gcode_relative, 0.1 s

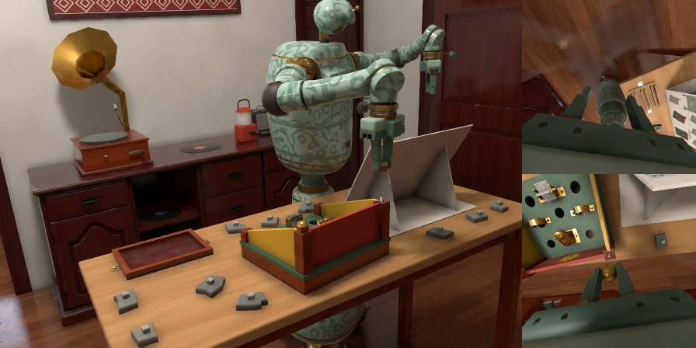R 437 -544 246, -1 0 -100, 40 91 -1, 26. L 390 322 323, 0 0 -100, 37 -93 0, 62. Base. Camera 731 -1596 555, -50 82 -29, 86 51 -6

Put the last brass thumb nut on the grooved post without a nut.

T1 G91 G1 X-0.1 Y-0.3 Z-12.7 A0.2 B-0.1 C0.3 S0.0
